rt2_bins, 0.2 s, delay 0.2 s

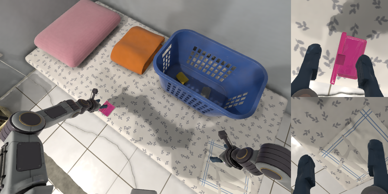R 219 -325 426, 8 0 -100, 65 -76 6, 72. L 457 307 253, 40 -24 -89, -51 -86 0, 48. Base. Head 4 69. Camera 216 5 1047, 36 3 -93, 8 -100 0

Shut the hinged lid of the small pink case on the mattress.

0 128 128 128 128 128 128 0 128 128 128 128 128 128 223 128 128 128 128 128
